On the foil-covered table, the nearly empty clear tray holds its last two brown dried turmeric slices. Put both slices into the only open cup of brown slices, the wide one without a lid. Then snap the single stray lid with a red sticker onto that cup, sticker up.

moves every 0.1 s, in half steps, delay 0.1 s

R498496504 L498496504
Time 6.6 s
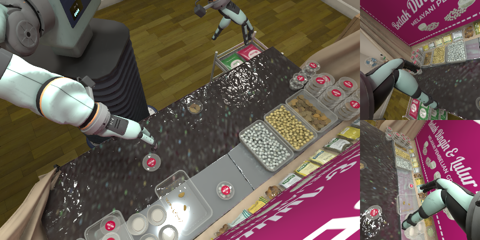C561 R474620300500600500598500482081t513490603i518589604m503590605e399524307 L540615382500600500402500519081t513510603i518411604m503411605e494608448

Rm500499500
Ri498500500m500484499
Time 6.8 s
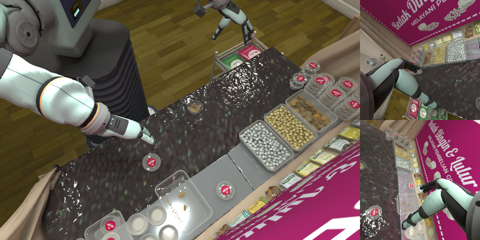C561 R474620300500600500598500482081t513490603i518589604m503590605e399524308 L540615382500600500402500519081t513510603i518411604m503411605e494608448

Ri496500500m500463488
Ri496500500m501452468
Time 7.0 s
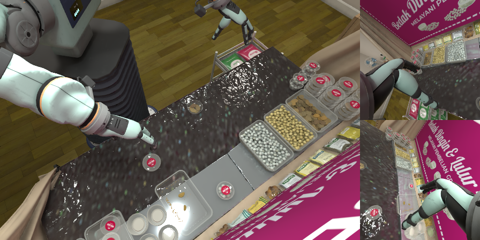C561 R474620300500600500598500482081t513490603i517589604m503581605e399524308 L540615382500600500402500519081t513510603i518411604m503411605e494608448

Ri497500500m502463463
Rm502483472
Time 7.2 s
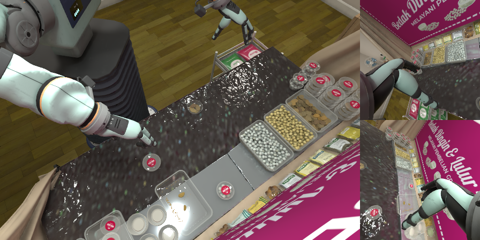C561 R474620300500600500598500482065t513490603i514589604m504546586e399524308 L540615382500600500402500518081t513510603i518411604m503411605e494608448

hold
Rm500498494
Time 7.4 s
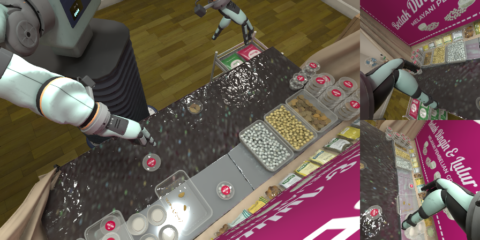C561 R474620300500600500598500482061t513490603i513589604m505537568e399524308 L540615382500600500402500518081t513510603i518411604m503411605e494608448

Rm500500496
R504508497500506500500t500506501i500495501
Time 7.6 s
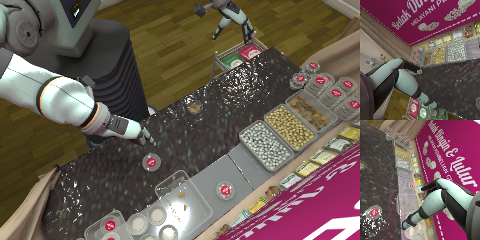C561 R474620300500600500598500482061t513489603i513589604m505536565e399524308 L540615382500600500402500519081t513510603i518411604m503411605e494608448

R512526491500512500500t500509500i499490498e484562430
R522544485500520500500t500512495i500488494 L497498501
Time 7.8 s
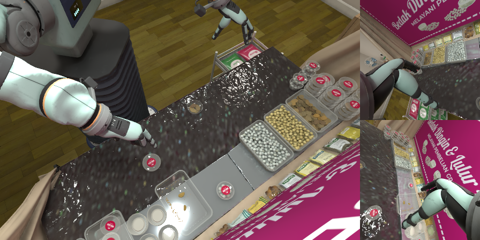C561 R475622299500600500598500478056t513492604i513586605m505537563e399526305 L540615383500600500402500519081t513510603i518411604m503411605e494608448

R532560479499528497500t500513489i500487487
R537564475497532496500t500511487i500489488
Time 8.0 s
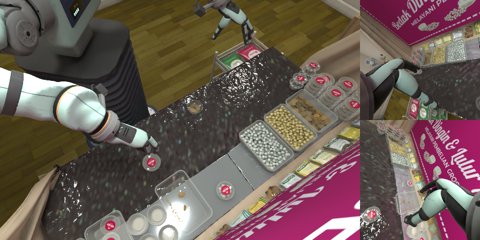C561 R478628297500600501595501470043t513501602i513576601m505537563e398535295 L540615382500600500402500519081t513510603i518411604m503411605e494608448

R533558473497532496500t500511491i500490493e475732413
R528556474499532497500t501511495i501490498e496704454
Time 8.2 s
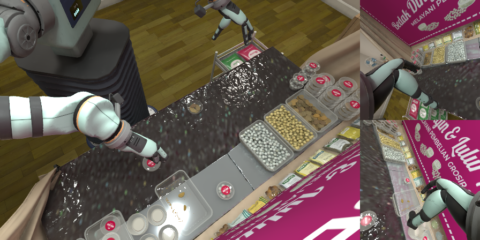C561 R482636294500600501591500458032t513508594i513568592m505537563e397555284 L540615382500600500402500519081t513510603i518411604m503411605e494608448

R535564483499532497500t501510498i502489500e525664484
R538568480499534497500t501511499i500495500
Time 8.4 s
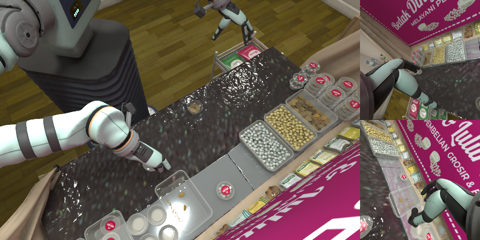C561 R485643291501600501585500448023t513514591i514563592m505537563e395577278 L540615382500600501402500519081t513510603i518411604m503411605e494608448

R539570478498534499500i501495500
R540572477496534498500t499499500i500497499m500500499
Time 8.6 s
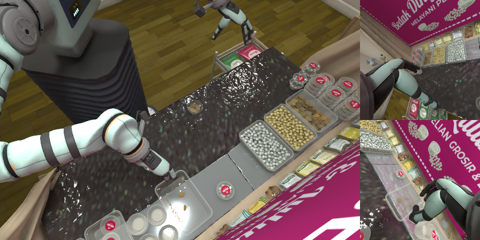C561 R490651288502600501578500437015t514520591i514559592m505537563e399592278 L540615382500600500402500518081t513510603i518411604m503411605e494608448

R540572474497536496500t500504497i502489495m500500497
R537572475497536496500t500498500i500498500m500499500
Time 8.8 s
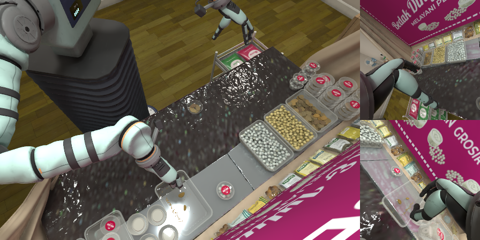C561 R495659286502600501569499427013t514521591i514556591m505537562e405602280 L540615382500600500402500518081t513510603i518411604m503411605e494608448

R533572477497536496500t501502500m500500501
R529570481499532497500t501503500i500498501m500500501
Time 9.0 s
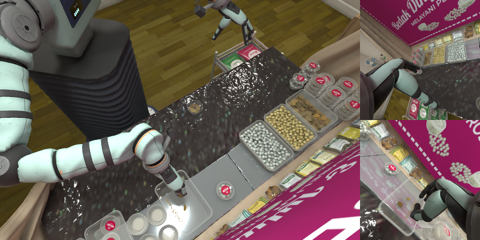C561 R499668283503600501558499419009t514522590i515552590m505536562e410611283 L540615382500600500402500518081t513510603i518411604m503411605e494608448

R517558489499518497500t501512496i502490495m500500498
R507540495496506498500t500500501i500502500m499500500
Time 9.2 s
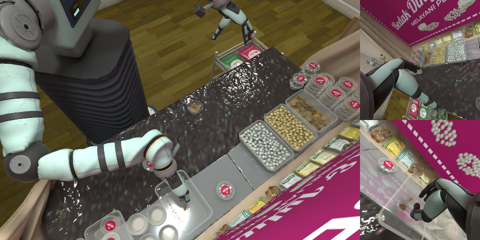C561 R502676281503600501549499413008t514524590i515552591m505537562e415618287 L540615382500600500402500518081t513510603i518411604m503411605e494608448

R501518498m500500501
R497502501t500494502
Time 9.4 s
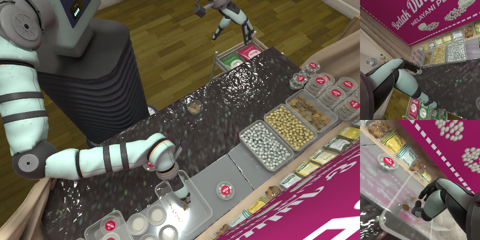C561 R502680280503600500548498412003t515528589i516550589m505536561e416621289 L540615382500600500402500518081t513510603i518411604m503411605e494608448

hold
R499496502t500499500
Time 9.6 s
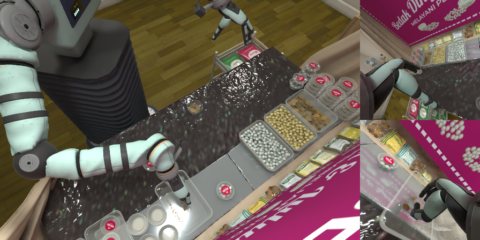C561 R502680280503600499548498412009t514524590i515555591m505536563e416621289 L540615382500600500402500518081t513510603i518411604m503411605e494608448

hold
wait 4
R496492503
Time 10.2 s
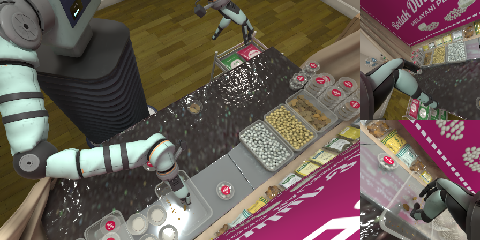C561 R502680280504600499548498412010t514523590i515555591m505537563e416621289 L540615382500600500402500518081t513510603i518411604m503411605e494608448

hold
hold
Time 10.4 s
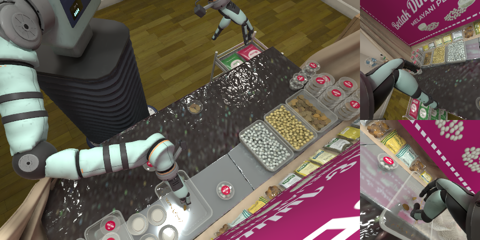C561 R502680280504600499548498412010t514523590i515555591m505537563e416621289 L540615382500600500402500519081t513510603i518411604m503411605e494608448

hold
R498512504500502500500
R499530502500504500500
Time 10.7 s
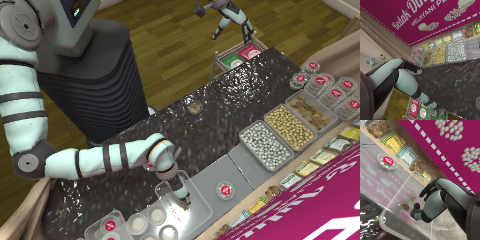C561 R502680280504600499548498412010t514523590i515555591m505537563e416621289 L540615382500600500402500519081t513510603i518411604m503411605e494608448

R499540502500504500500
R499544502500504500500
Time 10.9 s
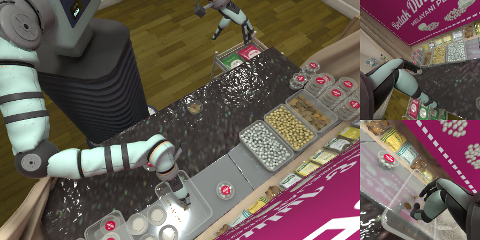C561 R502683280503600499547498412010t514523590i515555591m505537563e417623291 L540615382500600500402500519081t513510603i518411604m503411605e494608448

R499538502
R498526504
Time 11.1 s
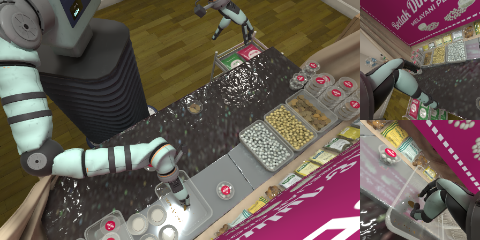C561 R502689280503600500545498411010t514523590i515555591m505537563e418625292 L540615382500600500402500518081t513510603i518411604m503411605e494608448

R498514504
R499506502
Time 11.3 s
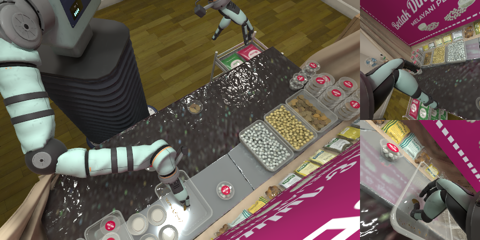C561 R502692280503600500545498411010t514523590i515555591m505537563e418627294 L540615382500600500402500518081t513510603i518411604m503411605e494608448

hold
hold
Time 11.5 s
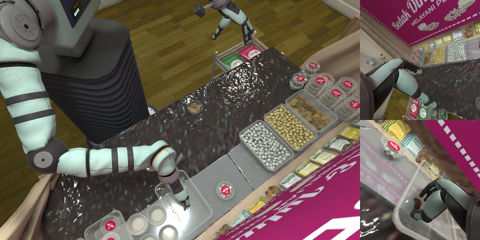C561 R502693280503600500545498411010t514523590i515555591m505537563e418628294 L540615382500600500402500518081t513510603i518411604m503411605e494608448

hold
R497498501
R497500501
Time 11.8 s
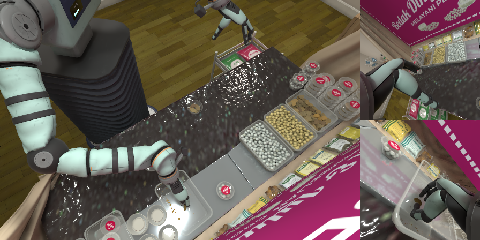C561 R502694280503600499545498411010t514523590i515555591m505537563e419628294 L540615382500600500402500518081t513510603i518411604m503411605e494608448

R498500504
hold
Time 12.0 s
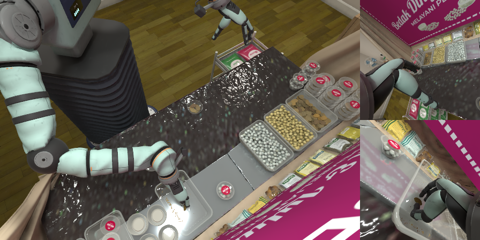C561 R502694280503600499545498411010t514524590i515555591m505537563e418628294 L540615382500600500402500518081t513510603i518411604m503411605e494608448

hold
hold
